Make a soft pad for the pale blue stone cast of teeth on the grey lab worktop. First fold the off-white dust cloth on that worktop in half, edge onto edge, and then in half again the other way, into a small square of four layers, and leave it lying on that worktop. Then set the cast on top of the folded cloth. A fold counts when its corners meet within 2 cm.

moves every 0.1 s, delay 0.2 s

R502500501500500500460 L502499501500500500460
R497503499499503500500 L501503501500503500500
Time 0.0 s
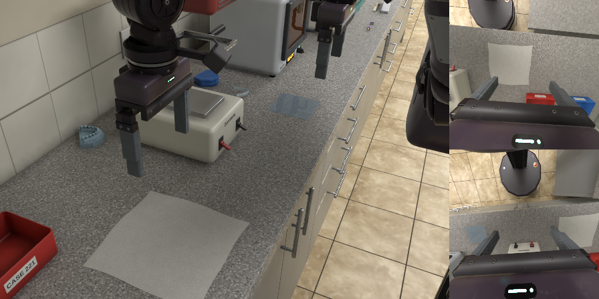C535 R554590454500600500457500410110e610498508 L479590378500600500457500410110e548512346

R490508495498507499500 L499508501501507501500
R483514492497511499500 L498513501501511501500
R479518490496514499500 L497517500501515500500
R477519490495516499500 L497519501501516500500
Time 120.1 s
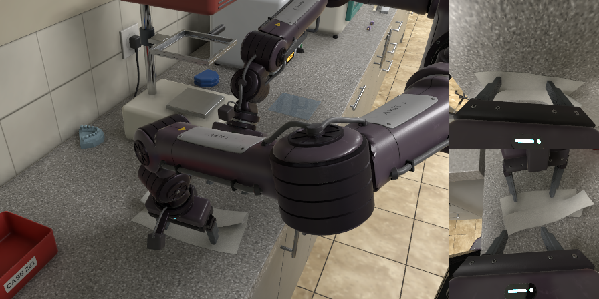C535 R504648428480585452409501540070e565564515 L486660407515593535408500539096e526567336

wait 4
R492501498502500499500 L504505499500503500500
R482503495505501498500 L505505498500506500500
R477504492506502498500 L506505498499507500500
R478505492506502498500 L506505498499508501500
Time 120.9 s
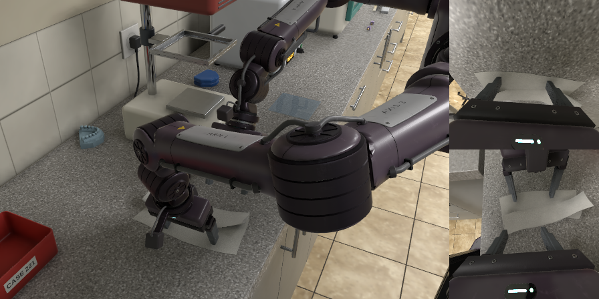C535 R501649427480586453409501541070e563563510 L486660408516593534409500542095e526567336

R483506493505501499500 L507505498500508500500
R489507494503501500500 L507505498499508500500
R494509495 L507505499499507501500
R498510496 L506505499500505500500
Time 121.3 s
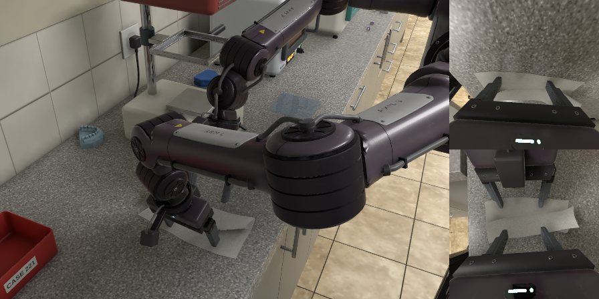C535 R492652424482590461410500543070e559564496 L487660407520593532414500552096e525566338

R500507498500500500500 L505505499500503500500
hold
hold
hold
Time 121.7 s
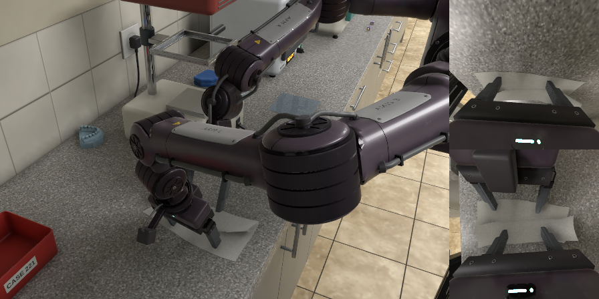C535 R490655422482591461410500543070e559566494 L488660407521593531418500557095e524566338

R501503501
R501507501
R502509500
R502507500
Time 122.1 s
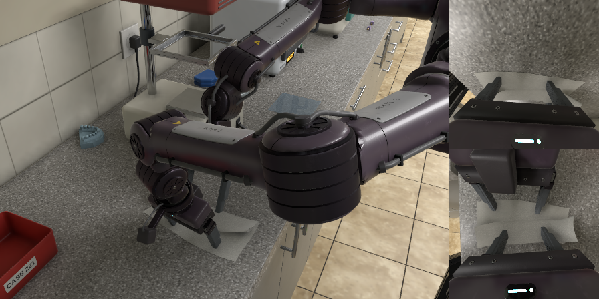C535 R490656422482591462410500543070e559567493 L488660407521593531418500557095e524566338

R501504501
hold
hold
hold
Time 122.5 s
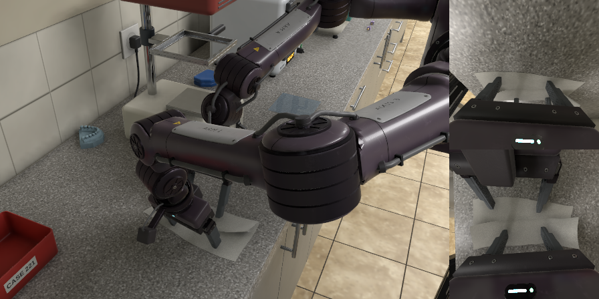C535 R490659422482590461410500543070e559568493 L488660407521593531418500557095e524566338

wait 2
R502500501
R502502501
R501503500
R501504500
R502505500
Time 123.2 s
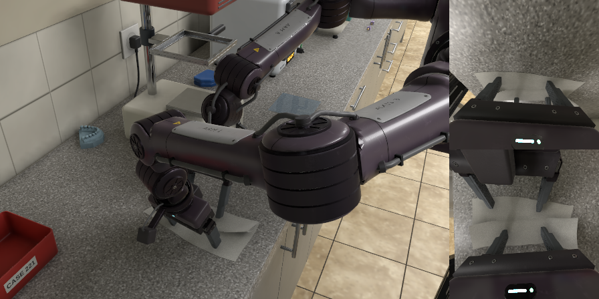C535 R491659422482590461410500543070e559569493 L488660407521593531418500557095e524566338

hold
R502504501
hold
hold
hold
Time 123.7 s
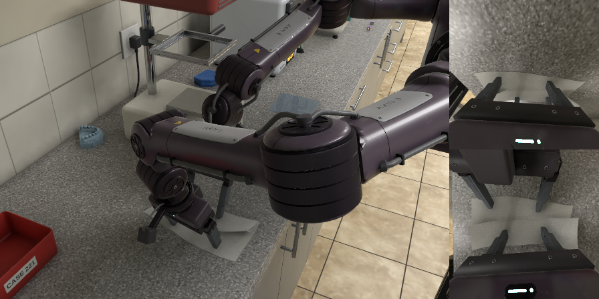C535 R490659422481590461410500543070e559569493 L488660407521593531418500557096e524566339

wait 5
L501506495
L497507489500498500500
L494507483499497500500
R501504500501500499500 L492508481499497501500
R501505501 L492508480499497501500
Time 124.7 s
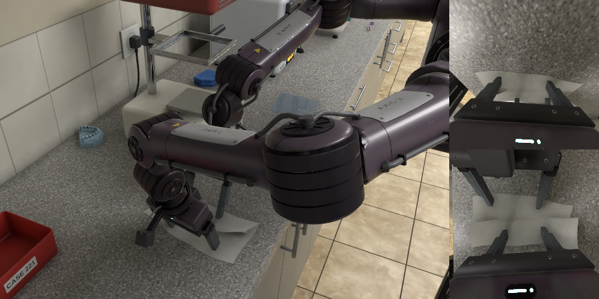C535 R491659422481590461410500543070e559569493 L487660405521592532417500555096e525567338

L492508478499497500500
L492508479499497501500
L492508480499498502500
L492508479499498502500
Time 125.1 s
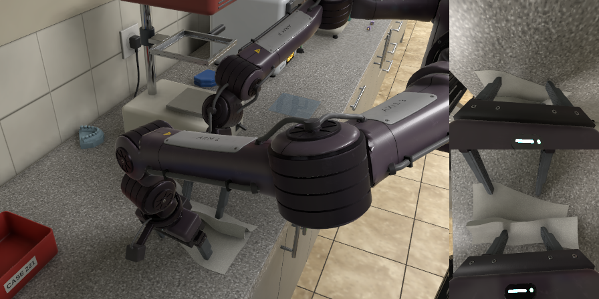C535 R490660422481590461410499543070e559569492 L483660398520592533414501551095e526567336

L492509478499498501500
L492509477499498501500
L492509477498498502500
L492508477498498503500
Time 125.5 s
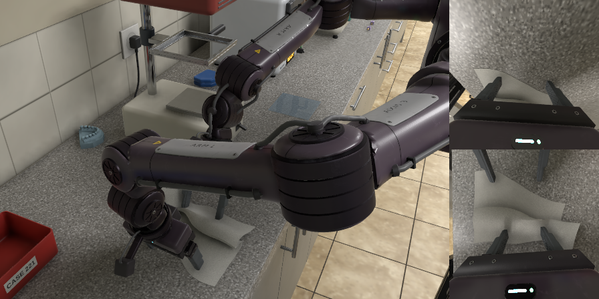C535 R490660421481590461409499542069e559569492 L479660391520592534412501548095e526567336

L492509477499499502500
L492509478499499502500
L493509479498499502500
L495509482498499503500
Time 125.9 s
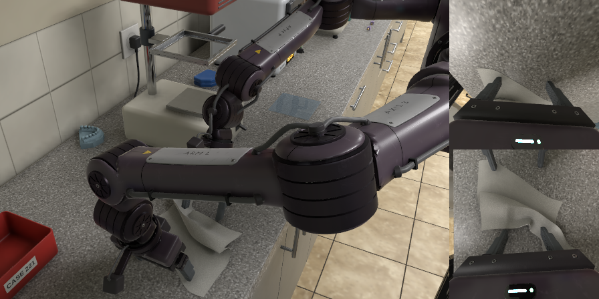C535 R491660421481590461409499542070e559569492 L475660385518592535410501544095e527567335

hold
hold
hold
hold
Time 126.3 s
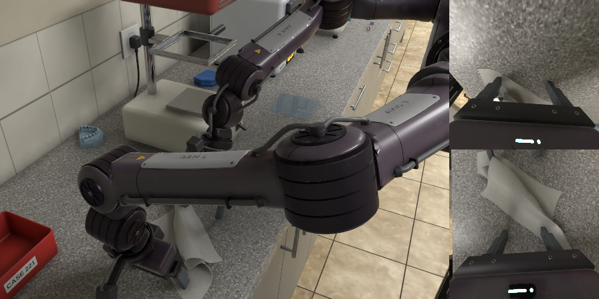C535 R490660422481590462409499543070e559569492 L473660381518592534410501543095e527567335

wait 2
R502504501
L500508495499501502491
R502495501 L500498495
R502484501500501499491 L500486495
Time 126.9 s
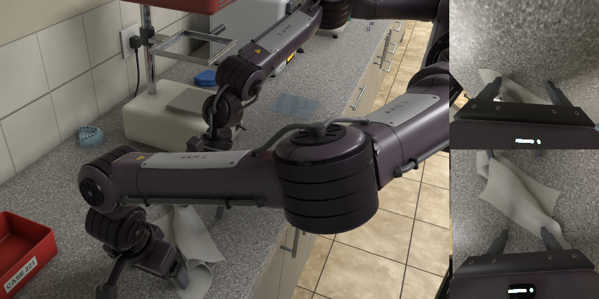C535 R490660422481590462410499543070e559569492 L473660381518592534410501543095e527567335

R504477493498501500500 L499475507
R509478485495502502500 L500471518501500501500
R513484478493502503500 L497480530501500500491
R513490473492502504500 L493492537
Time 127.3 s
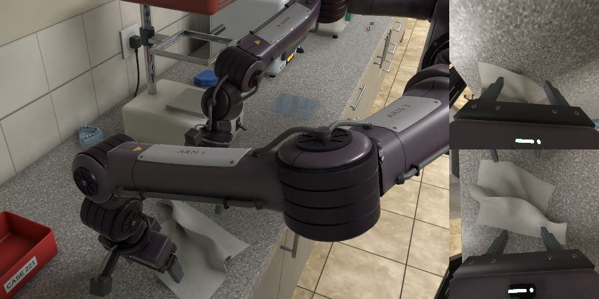C535 R491652418480589459410500544068e559565496 L472652383516593534410500543086e528565333

R511496469491503504491 L490499540501501500491
R510500469491503504500 L490501539
R509502471493503503491 L493502534501500500491
R508503475494502503500 L498503528
